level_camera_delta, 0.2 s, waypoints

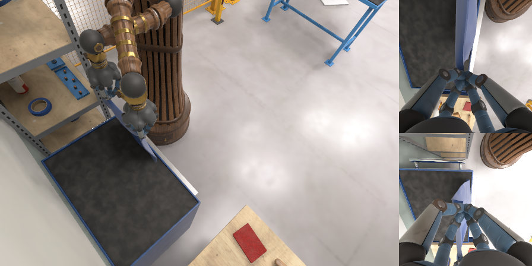R -314 886 681, 0 100 0, 100 0 -1, 2, tips 0 -15 176, 5 -4 181, -2 6 180, -12 -1 177. L -147 886 501, 1 100 0, -7 0 100, 1, tips 0 7 181, 11 1 176, -2 -13 176, -7 -3 183. Camera 2147, 9 87 49, 100 -10 0

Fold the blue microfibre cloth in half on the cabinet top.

R469510472500500500498t500524483i453504460m502455459r540500468 L471510473498500501499t500463472i462499469m502539469r552503457
